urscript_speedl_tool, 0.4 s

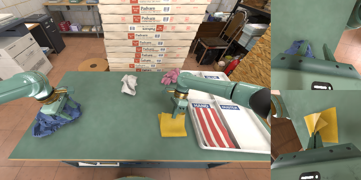R 216 562 309, -15 88 -44, 1 45 89, 2. L -302 456 273, 18 98 8, 0 8 -100, 50. Base. Head 0 48. Camera 1458, 0 74 67, 100 0 0

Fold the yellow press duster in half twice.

speedl(in_tool([-0.001, 0.068, 0.020, 0.30, -0.01, 0.04]), a=5) # right
rq_move(255) # right
speedl(in_tool([0.000, 0.000, 0.000, 0.00, 0.00, 0.00]), a=5) # left
rq_move(138) # left
set_base([0.000, 0.000, 0.000])
set_head([0.00, 0.00])
